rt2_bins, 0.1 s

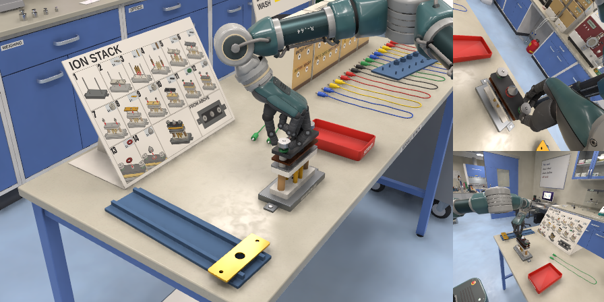R 455 -324 146, 1 1 -100, -95 -30 -1, 19, tips 16 28 125, 23 62 125, 6 61 125, -10 43 56, -22 42 51. Base. Camera 168 528 636, 38 -78 -50, -90 -44 0

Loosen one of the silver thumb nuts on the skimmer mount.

0 128 128 128 128 126 175 244 128 128 128 128 128 128 128 128 128 128 128 128 128 128 128 128 128 128
